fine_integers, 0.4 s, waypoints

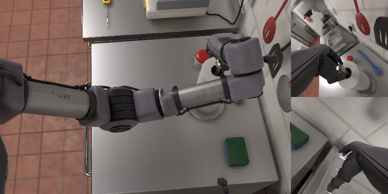R 622 45 984, 0 0 -100, 100 0 0, 96, tips 15 -12 123, 26 105 124, 5 106 125, -16 106 122, -40 102 103. L 573 440 1209, 0 0 -100, 1 -100 0, 24, tips 15 -25 124, 22 -64 126, 5 -65 125, -12 -43 56, -28 -40 51. Camera 315 -23 1983, 3 43 -90, 100 -8 -1
62165,4524,98385,-22213,-22213,-6,9600,1500,-1203,12307,2592,10540,12444,500,10632,12533,-1610,10616,12175,-3972,10201,10319,57282,43983,120936,31416,99,16,2448,1468,-2467,12435,2191,-6354,12601,500,-6477,12503,-1182,-4328,5550,-2769,-3989,5100

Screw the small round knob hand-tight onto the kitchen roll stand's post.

62101,4499,98356,-22217,-22210,1,9600,1499,-1201,12307,2592,10539,12445,500,10631,12533,-1610,10615,12175,-3972,10200,10320,57265,43784,120736,29163,-11645,-6,1045,1576,-3709,12178,2146,-5753,12421,500,-5989,12329,-1162,-4338,5552,-2736,-3954,5107
